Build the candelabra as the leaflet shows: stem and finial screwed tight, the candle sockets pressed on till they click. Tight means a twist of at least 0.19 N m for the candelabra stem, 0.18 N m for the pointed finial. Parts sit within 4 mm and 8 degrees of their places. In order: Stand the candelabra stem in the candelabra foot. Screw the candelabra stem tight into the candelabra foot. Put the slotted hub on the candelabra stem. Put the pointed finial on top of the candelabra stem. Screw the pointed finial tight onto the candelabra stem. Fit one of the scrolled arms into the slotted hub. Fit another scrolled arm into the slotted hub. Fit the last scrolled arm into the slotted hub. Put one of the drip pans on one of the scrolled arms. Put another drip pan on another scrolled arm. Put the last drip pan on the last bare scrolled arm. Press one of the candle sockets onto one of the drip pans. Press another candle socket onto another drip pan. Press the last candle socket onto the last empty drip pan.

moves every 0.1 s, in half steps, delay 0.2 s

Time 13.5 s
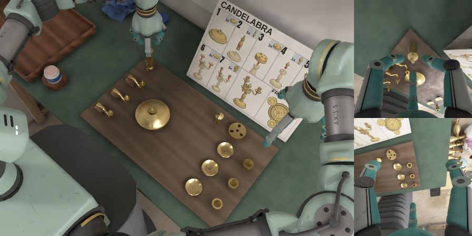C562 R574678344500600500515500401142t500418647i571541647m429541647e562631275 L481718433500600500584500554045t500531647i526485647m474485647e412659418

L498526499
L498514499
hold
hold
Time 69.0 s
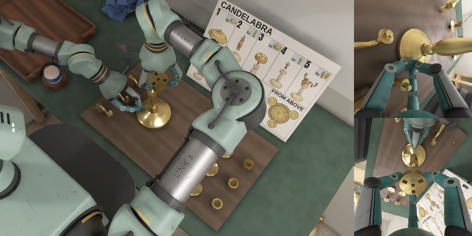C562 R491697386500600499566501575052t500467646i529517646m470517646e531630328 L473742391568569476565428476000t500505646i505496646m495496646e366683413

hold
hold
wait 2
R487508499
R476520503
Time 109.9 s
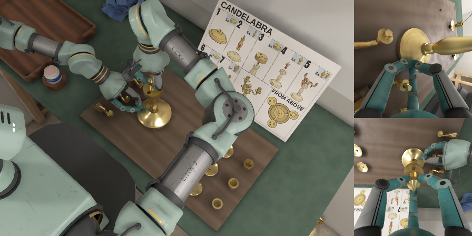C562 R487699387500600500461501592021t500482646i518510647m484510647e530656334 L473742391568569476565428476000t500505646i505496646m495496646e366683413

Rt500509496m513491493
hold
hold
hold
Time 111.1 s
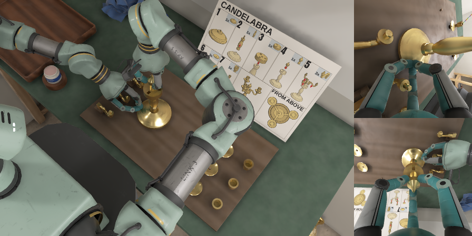C562 R487699387500600499457501590024t500481647i518511647m483510648e530655334 L474742391568569476565428476000t500505646i505496646m495496646e366683413

R501498496500392500500t500493500i505503500m494504499
R501498498500376500500i503502500
R501498498500370500500
R501496498501368502500m499500500e499476498
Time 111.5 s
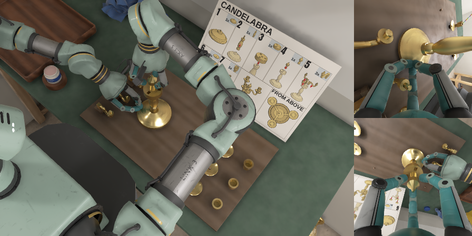C562 R487699387501600499414501552036t500474647i523513647m478513647e531650334 L473742391568569476565428476000t500505646i505496646m495496646e366683413

R499498496501366502500
R499498496500366500500
R499498496500366500500
R501496496500366500500
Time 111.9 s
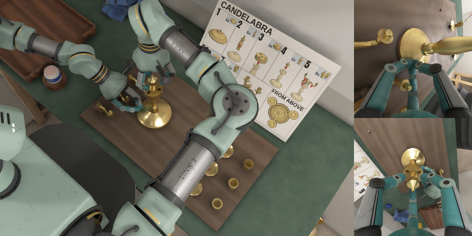C562 R487699387500600500401500485038t500473647i523513647m476514647e531646333 L473742391568569476565428476000t500505646i505496646m495496646e366683413

R501496496500366500500
R501496496500366500500
R499496498501366502500
R499496498501366502500e498488499
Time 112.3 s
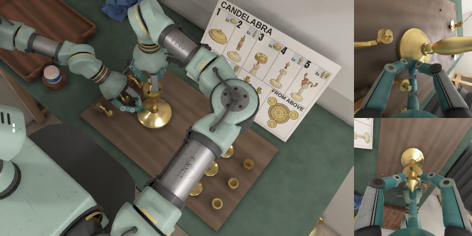C562 R487699387501600500441500419037t500473647i523513647m476513647e531640332 L473742391568569476565428476000t500505646i505496646m495496646e366683413

R499498498501366502500
R499498496502366499500
R501496496502366499500
R501496496500366500500
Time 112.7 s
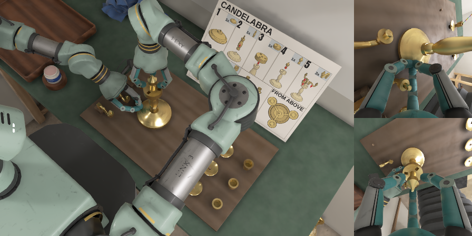C562 R487699387500600500527500404037t500473647i523513647m476513647e530637332 L473742391568569476565428476000t500505646i505496646m495496646e366683413

R501496496500366500500
R501498498500366500500
R501498498500366500500
R501498498500366500500
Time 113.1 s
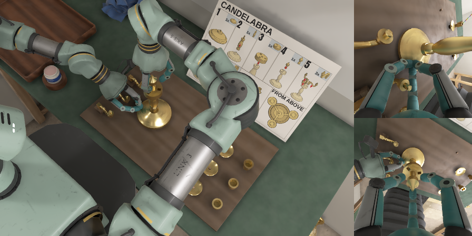C562 R487698387500600500582500443037t500473647i523513647m476513647e529634331 L473742391568569476565428476000t500505646i505496646m495496646e366683413

R499496496500366500500
R499498496501366502500
R499498496500366500500
R501498498500366500500e495498504
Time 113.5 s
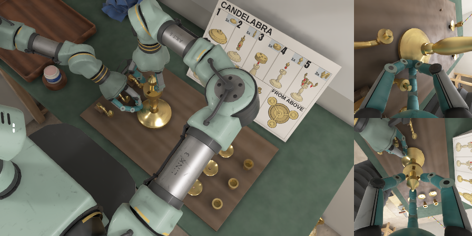C562 R487698387500600500598500519037t500473647i523513647m476513647e528631331 L473742391568569476565428476000t500505646i505496646m495496646e366683413

R501498496500374500500
R501498496500410500500
hold
R501496498500484500500
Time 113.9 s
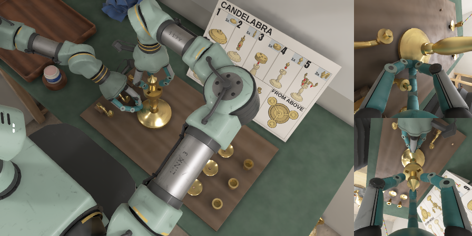C562 R487699387500600500557500582037t500473647i523513647m476513647e528630331 L473742391568569476565428476000t500505646i505496646m495496646e366683413

hold
hold
R499498496
hold
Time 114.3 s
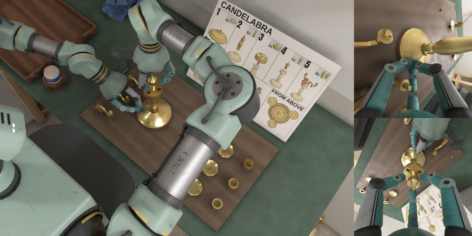C562 R487698387500600500546500589037t500473647i523513647m476513647e528629331 L473742391568569476565428476000t500505646i505496646m495496646e366683413

Rt500505500i496498500m504498500
Rt500512500i490494500m511494500
Rt500512500i490494500
Rt500504498i496497498m505498498
Rt500509495i487492492m512493493
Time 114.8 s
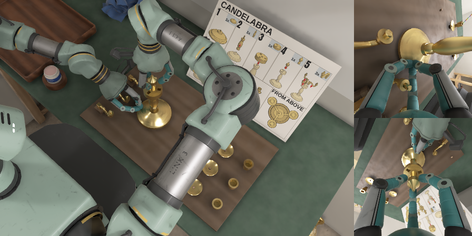C562 R487698387500600500546500589023t500481648i518510648m483510647e528629331 L473742391568569476565428476000t500505646i505496646m495496646e366683413

Rt500517490i477486484m522487485
R501496498500508500500t500521488i472484481m526485482
R499496498500548500500t500521488
R499496498500592500500t500516492i479488487m520490488
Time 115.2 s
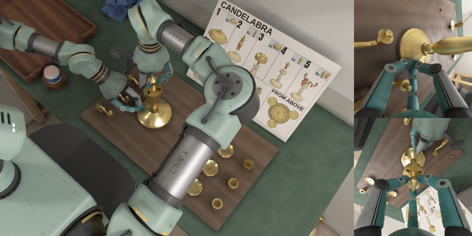C562 R487699387500600499547501588021t500482646i517509646m484509646e528630331 L473742391568569476565428476000t500505646i505496646m495496646e366683413

R499496498502626499500
R501496498502640499500
R501496498500644500500t500518490i476487484m522487485
R501496498500644500500t500520489i473486482m525486483
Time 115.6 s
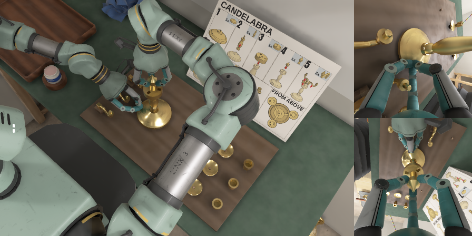C562 R487699387500600500590500543021t500482646i517509646m484509646e528631331 L474742390568569476565428476000t500505646i505496646m495496646e366683413

R501496498500644500500t500523487i470484479m527485480e504522505
R501496498502644499500
R501496496502644499500
R501496496500644500500
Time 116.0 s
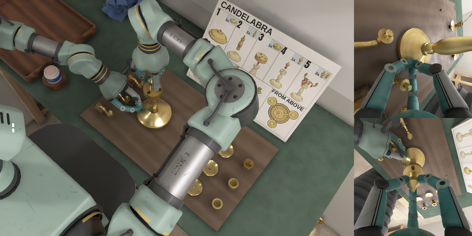C562 R486699387500600500592500461020t500483646i517509646m484509645e529634331 L473742391568569476565428476000t500505646i505496646m495496646e366683413

R501496496500646500500
R501496496500646500500
R501496496500646500500e502526506
R501496496500640500500
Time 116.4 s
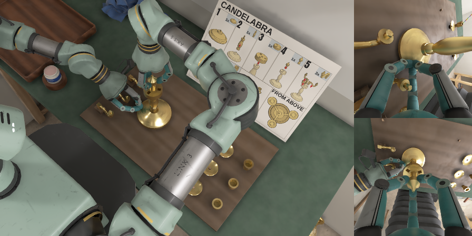C562 R486699387500600500530500405020t500483646i517508646m485509645e530637331 L473742391568569476565428476000t500505646i505496646m495496646e366683413

R501496496500624500500
R501496496500606500500t500520489i471488482m523485484
R502496493500592500500t500522487i468488479m524482482
R502496493500582500500i467490479m522480482
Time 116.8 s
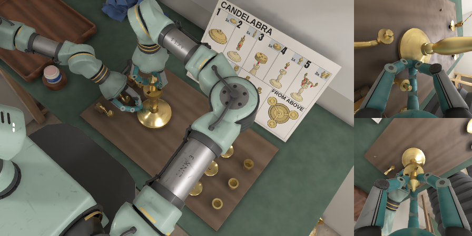C562 R486699388500600501457501410020t500483646i519505646m487512645e531641332 L473742391568569476565428476000t500505646i505496646m495496646e366683413

R502496493498558501500i466492479m521479482
R500496492498532501500i464494479m519478483
R498496494
Rt501522487i463495478m518476483
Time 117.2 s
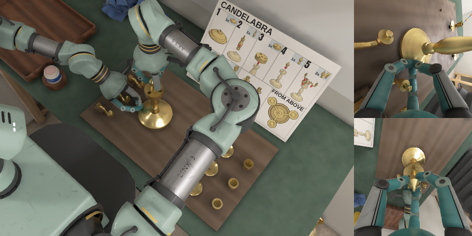C562 R487699387500600500427500432020t500483645i521504646m489513644e531642332 L474742391568569476565428476000t500505646i505496646m495496646e366683413

hold
Rt501522487i462497478m517475483
R498496494500512500500
R498496494500530500500t501522488i461498478m516474483
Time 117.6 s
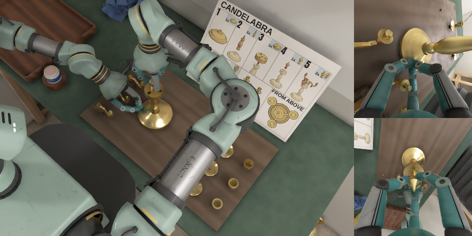C562 R487699387501600500426500433020t500483645i521504646m489513645e531642332 L474742391568569476565428476000t500505646i505496646m495496646e366683413

R496494495500548500500t501522487m516473482
R496494495501556502500t501522487i461498477e498520507
R496494495501550502500t501522487i461499477m516471482
Rt502522487i462500477m517470480
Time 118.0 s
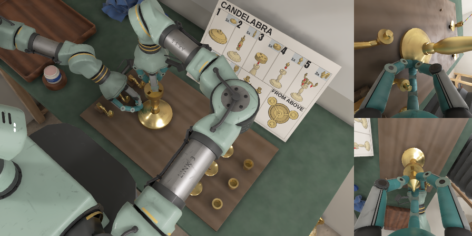C562 R487699387501600500413500450020t500483645i519504646m488513645e531643332 L474742391568569476565428476000t500505646i505496646m495496646e366683413

Rt502521488m518469480
Rt502521488i463500478m518468480
Rt502521488
Rt502521488i462501477m518467479
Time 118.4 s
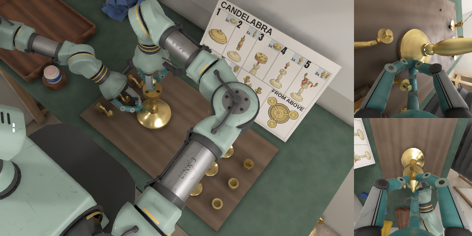C562 R487699387500600500408500461020t500483645i517505645m486513645e531645332 L473742391568569476565428476000t500505646i505496646m495496646e366683413

Rt501516491i470499483m516474484
R501496498t500506497i490498496m506493496
Rt500499500i502498500m500501500 L501494498
Rt500498500i503499500m499501500 L496482499
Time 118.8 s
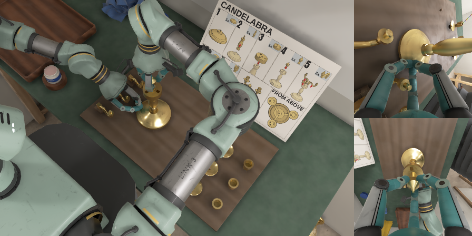C562 R487699387500600500408500461021t500483645i516507646m486514646e531645333 L473742391568569476565428476000t500505646i505496646m495496646e366683413

Rt500497500i503500500m498501500 L490468501
Rt500496500i503501500m497500500 L484458502
R499494496t500491501i507506500m491501500 L484454502
R499476496t500492501i506506500m491500500 L486456502
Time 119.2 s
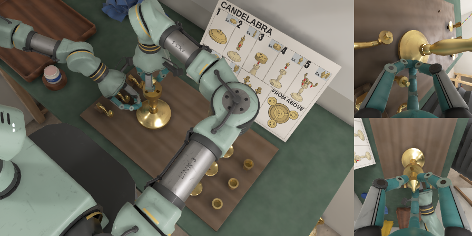C562 R487699387500600500407500462028t500479645i520508646m484516646e531645333 L472738391568569476565428476000t500505646i505496646m495496646e364680413

R499456496t500494501i504506501 L488462501
R499440496m497499500 L491476498
R499438496
R501456496t500499500m499499501
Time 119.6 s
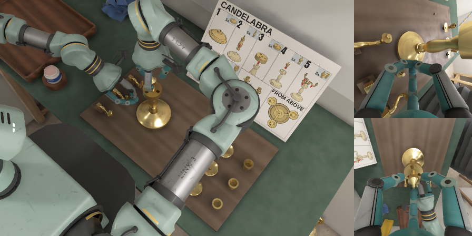C562 R487693387500600500407500462042t500471646i526514647m475516646e531641332 L470732392568569476565428476000t500505646i505496646m495496646e361677413

hold
R501492498
hold
hold
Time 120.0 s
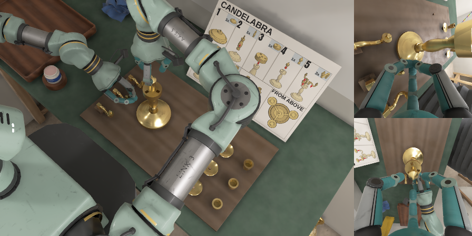C562 R487688387500600500407500462044t500470647i526515647m474515647e530637332 L470732392568569476565428476000t500505646i505496646m495496646e361677413

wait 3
L503496495
R501500498
hold
hold
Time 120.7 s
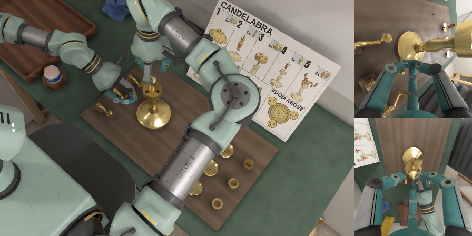C562 R487688387500600500407500462044t500470647i526515647m474515647e530637332 L470732392568569476565428476000t500505646i505496646m495496646e361677413

hold
R510484483 L496486493491488513500
R522470467 L490474488482474524500
R542466441 L484464481473458537500
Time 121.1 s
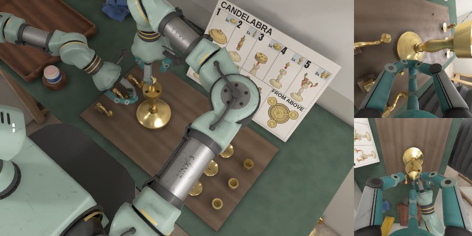C562 R487688387500600500407500462044t500470647i526515647m474515647e530637332 L470732392568569476565428477000t500505646i505496646m495496646e362676413

R558474417 L481462476471446543500
R573484399 L481466476470438548500
R581490388 L482474480472436549500
R584498383 L483478482474432549500
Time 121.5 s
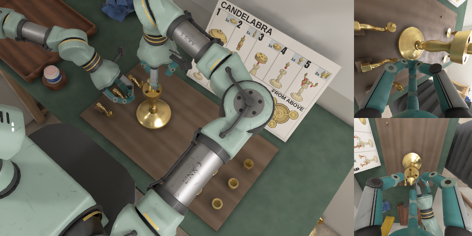C562 R494684377500600500407500462044t500470647i526515647m474515647e541634321 L467727389557579480582442506000t500505646i505496646m495496646e365673415

R583504381 L481480483478430548500e561470518
R583506379 L478480479481428545500
R584506377 L475482478483428544500
R584504377 L475482478487426543500
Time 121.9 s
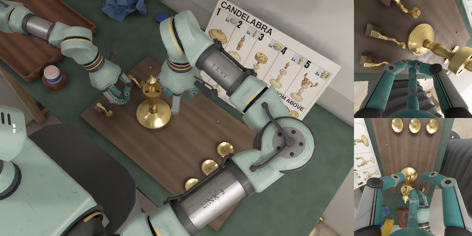C562 R509684358500600501407500462044t500470647i526515647m474515647e555636301 L463724387540591486583470547000t500505646i505496646m495496646e374668418

R584502377 L478484479491424542500
R583502379 L480486481497424540500
R579502382 L483490482500424537500
R570500395 L483492482503428534500
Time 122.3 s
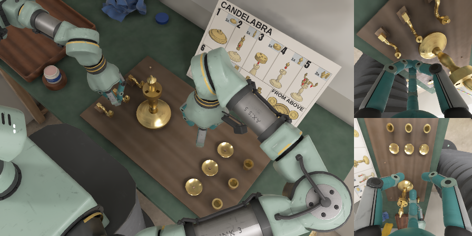C562 R525685334500600500407500462044t500470647i526515647m474515647e564637276 L458721383518598494554495584000t500505646i505496646m495496646e385665420

R560500411 L480496481506434529500
R545498431 L476504480506456521500
R532498450 L474514482
R517498470 L480514489501492504500
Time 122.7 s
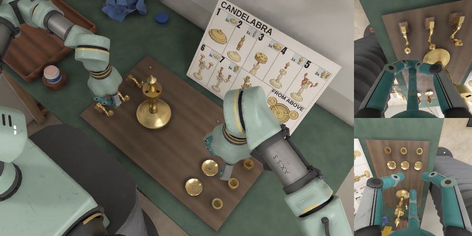C562 R536685319500600500407500462044t500470647i526515647m474515647e565639255 L455721381503600499522500598000t500505646i505496646m495496646e396663420

L488510493
hold
hold
hold
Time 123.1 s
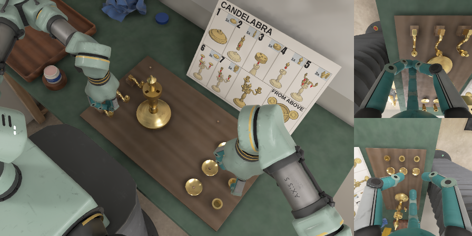C562 R539685314500600500407500462044t500470647i526515647m474515647e565640251 L452723379500600500515500599000t500505646i505496646m495496646e396665420

R498496499
R498496499
hold
R496496501 L496498501
hold
R496496501
L496498501
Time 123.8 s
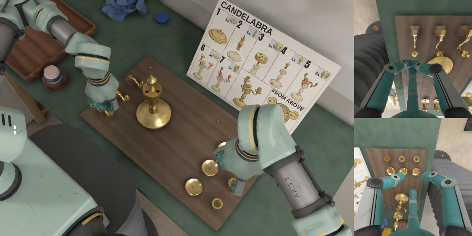C562 R539685315500600500407500462044t500470647i526515647m474515647e565640251 L452723379500600500516500599000t500505646i505496646m495496646e396665420

hold
hold
hold
Rt500497501i502502500m498501500
